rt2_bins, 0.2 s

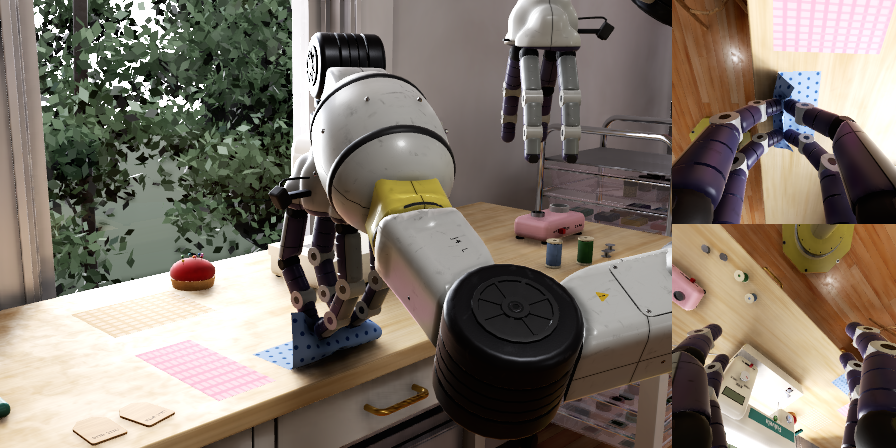R 571 0 1016, 0 0 -100, -48 88 0, 202, tips 29 -117 235, 29 116 235, -29 116 235, -29 -116 235. L 705 458 819, 7 -2 -100, 96 -28 7, 0, tips 29 11 235, 29 -14 237, -29 -13 235, -29 11 235. Camera 139 1418 1209, 49 -84 -23, -86 -50 0

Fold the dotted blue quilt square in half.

0 128 128 128 128 128 128 0 128 128 128 128 128 128 128 128 128 128 128 128 136 125 126 135 150 128 255 128 128 128 128 128 128 128 128 128 128 128 128
